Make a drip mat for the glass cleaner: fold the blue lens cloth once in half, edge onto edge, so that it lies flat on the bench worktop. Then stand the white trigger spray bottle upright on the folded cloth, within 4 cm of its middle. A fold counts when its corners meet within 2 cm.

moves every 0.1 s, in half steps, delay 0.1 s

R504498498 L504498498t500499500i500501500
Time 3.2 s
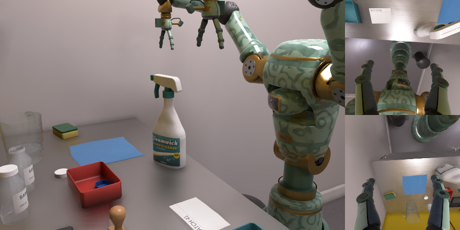C516 R495518538500600500544500410083t500451596i500549597e555489555 L522510440500600500456500590083t500550596i500451597e579481414

L498502504500506502500t500490500i500512500
L489508511500516504500t500488500
L480514518501528508500t500489500i500511500
L472520526501540510500t500492499i500510499
L467524529501546512500t500493500i500504500
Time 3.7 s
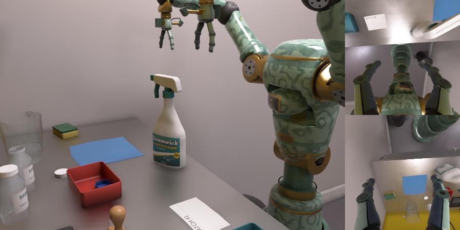C516 R495518538500600500544500410083t500451596i500549597e555489555 L518513443496600501471498596064t500538597i500463597e576482415

L465524531501548512500i500504500
L465524531501548512500t500500501i500507500
L463524531503548514500t500489500i500526496
L463526531503548514500t500499500i500502500
L465526531501548512500i500501500e470524520
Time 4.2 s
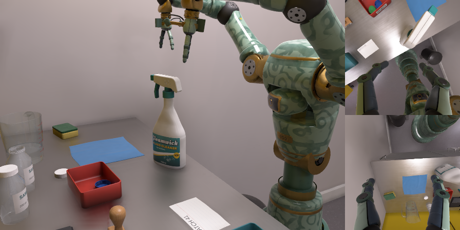C516 R495518538500600500544500410083t500450596i500549597e555489555 L507520452486599506517496598038t500529597i500479596e568488417

L465524531501546512500t500504499i500488501
L465522531501546512500
L472520526501540510500
L480514518501528508500
L491508509501516506500
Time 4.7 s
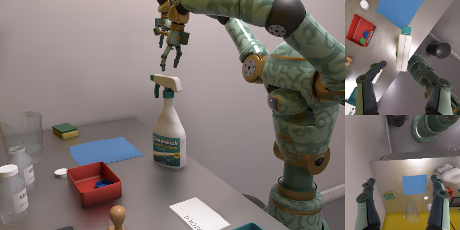C516 R495518538500600500544500410083t500450596i500549597e555489555 L497527461480597514555499583050t500531596i500470597e560495422

L500502502
L504498500500502500500
L504498500
hold
hold
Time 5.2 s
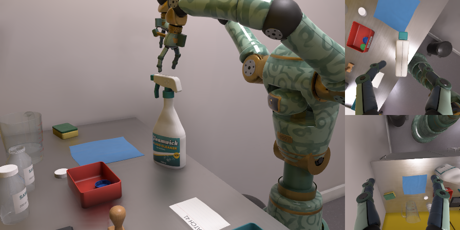C516 R495518538500600500544500410083t500451596i500549597e555489555 L496527462479597516560500580050t500531596i500470597e559496423

hold
hold
L506498497
hold
L506498499
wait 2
L513512493t500499500i500501500
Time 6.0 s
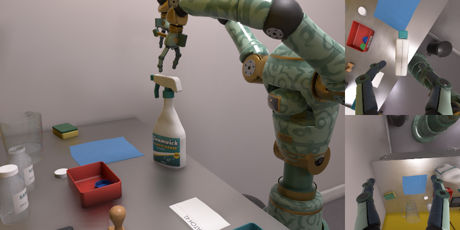C516 R495518538500600500544500410083t500451596i500549597e555489555 L497527462479597516559500580050t500531596i500470597e559496422

L519526490500498500500t500493500i500509499
L513532493t500499500i500501500
L504534500t500491499i500512498
L498534504t500502500i500497500
L498530504
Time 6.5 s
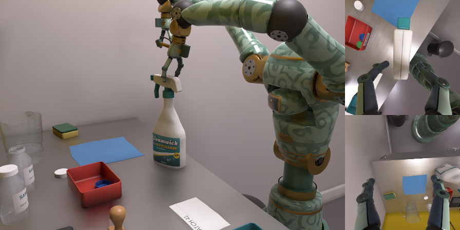C516 R495518538500600500544500410083t500450596i500549597e555489555 L498535461479597515559500581038t500525596i500477596e560497418

L500516502
L502504500
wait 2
Lt500495500i500505500
hold
Lt500495500i500505500
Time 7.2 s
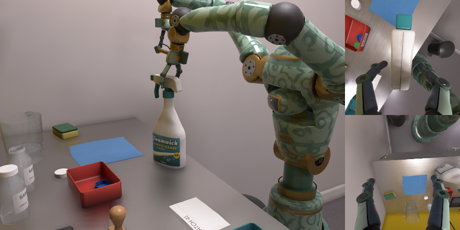C516 R495518538500600500544500410083t500450596i500549597e555489555 L497538461479597515559500581045t500528596i500472596e559499418

Lt500495500i500505500
Lt500495500i500505500
Lt500495500i500505500
Lt500495500i500505500
Lt500495500i500505500
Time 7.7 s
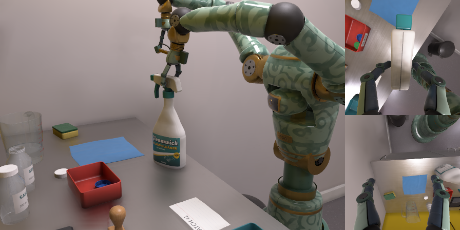C516 R495518538500600500544500410083t500450596i500549597e555489555 L497538461479597516559500581029t500520596i500480597e559499418

Lt500495500i500505500
Lt500495500i500499500
Lt500497500i500499500
Lt500489495i500519492
Lt500478487i500535479
Lt500471479i500541466
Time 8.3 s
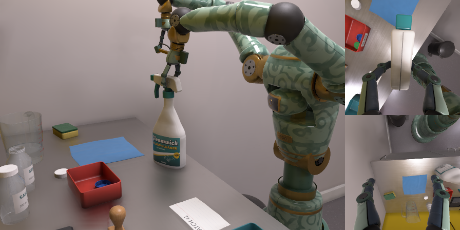C516 R495518538500600500544500410083t500450596i500549597e555489555 L497538461479597515559500581021t500514596i500482597e559499418

Li500539468
Li500539468
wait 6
L504488498
L504478498
L504472498
L506472499
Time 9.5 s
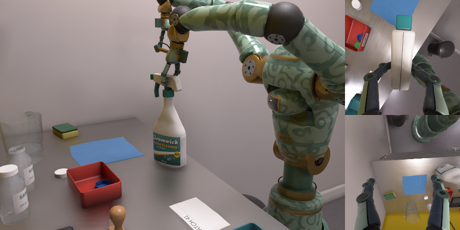C516 R495518538500600500544500410083t500450596i500549597e555489555 L497537461479597515559500581017t500512595i500484596e559499418

L506476499
hold
hold
hold
L504492494
